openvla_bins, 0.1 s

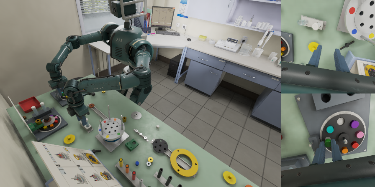R -569 -2 1017, -7 77 63, 66 -44 61, 17. L -302 140 719, -7 77 63, 75 46 -48, 33. Base. Camera 739, 7 -77 -63

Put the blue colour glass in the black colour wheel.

128 128 128 128 128 128 25 145 135 112 128 128 128 78 128 128 128
